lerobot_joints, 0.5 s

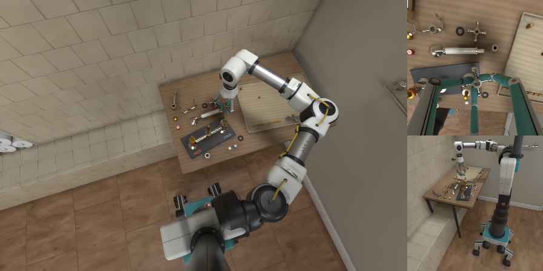R joints 91 59 -84 96 -91 94 -29, 527 -283 923, -1 0 -100, -41 -91 1, 16, tips 0 -10 197, 16 7 199, -14 6 198. Torso joints 315. Base. Camera 85 -26 1814, 34 -10 -93, -30 -95 0
{"j1.pos": 90.6, "j2.pos": 59.4, "j3.pos": -83.7, "j4.pos": 96.3, "j5.pos": -91.4, "j6.pos": 94.3, "j7.pos": -28.9, "grip.pos": 9, "thumb_x.pos": 0.0, "thumb_y.pos": -10.4, "thumb_z.pos": 196.7, "index_x.pos": 15.8, "index_y.pos": 7.1, "index_z.pos": 198.6, "middle_x.pos": -14.1, "middle_y.pos": 5.8, "middle_z.pos": 198.4, "t1.pos": 314.8, "forward.pos": 0.0, "left.pos": 0.0, "turn_left.pos": 0.0}

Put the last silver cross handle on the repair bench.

{"j1.pos": 87.1, "j2.pos": 50.9, "j3.pos": -86.4, "j4.pos": 70.2, "j5.pos": -94.0, "j6.pos": 87.1, "j7.pos": -59.9, "grip.pos": 1, "thumb_x.pos": 0.0, "thumb_y.pos": -3.2, "thumb_z.pos": 194.1, "index_x.pos": -4.2, "index_y.pos": -1.7, "index_z.pos": 190.7, "middle_x.pos": 5.2, "middle_y.pos": -2.1, "middle_z.pos": 190.6, "t1.pos": 315.0, "forward.pos": 0.0, "left.pos": 0.0, "turn_left.pos": 0.0}
